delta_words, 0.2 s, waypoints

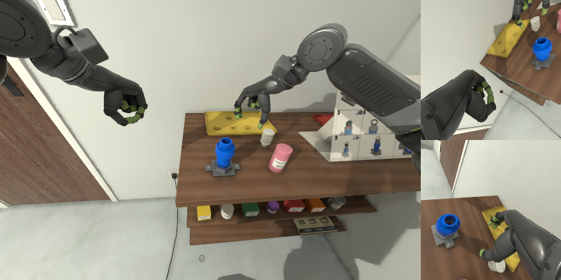R 129 211 384, 0 100 0, -66 0 75, 62, tips 15 8 124, 24 85 125, 6 85 125, -10 40 66, -21 39 60. L -183 187 303, 0 100 0, -38 0 -92, 0, tips 17 -40 106, 19 -50 107, 7 -44 67, -10 -42 59, -21 -41 54. Base. Head -8 22. Camera 1201, 2 61 79, 100 -4 0

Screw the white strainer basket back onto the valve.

R right 30 down 5 away 20 cw 1t500500500i500500500m500500500r500500500l500500500 L right 0t500497498i500502499m500500500r500501500l500500500 B500500500
